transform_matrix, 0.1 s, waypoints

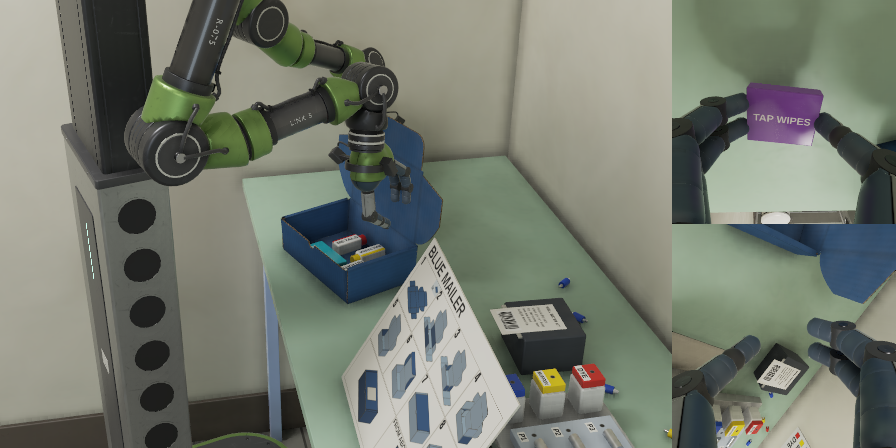R 302 -216 247, 45 13 -88, 76 46 46, 40, tips 0 -29 146, 12 28 147, -12 28 146. L 509 270 63, -6 -4 -100, -26 -96 6, 53, tips 0 34 144, 12 -36 147, -12 -36 147. Base. Camera -442 -1515 1043, 38 79 -48, 90 -44 0
right matrix: -0.467 0.760 0.452 0.302 0.878 0.462 0.129 -0.216 -0.110 0.457 -0.883 0.247; gripper: 0.040; thumb: 0.000 -0.029 0.146; index: 0.012 0.028 0.147; middle: -0.012 0.028 0.146
left matrix: 0.963 -0.265 -0.057 0.509 -0.267 -0.963 -0.043 0.270 -0.043 0.057 -0.997 0.063; gripper: 0.053; thumb: 0.000 0.034 0.144; index: 0.012 -0.036 0.147; middle: -0.012 -0.036 0.147
base: 0.000 0.000 0.000

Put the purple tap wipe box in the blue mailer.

right matrix: -0.476 0.754 0.453 0.302 0.872 0.471 0.133 -0.215 -0.113 0.459 -0.881 0.247; gripper: 0.039; index: 0.012 0.026 0.147
left matrix: 0.963 -0.265 -0.057 0.504 -0.267 -0.963 -0.043 0.271 -0.043 0.056 -0.997 0.064; gripper: 0.038; thumb: 0.000 0.006 0.136; index: 0.012 -0.011 0.141; middle: -0.012 -0.013 0.141
base: 0.000 -0.001 0.000
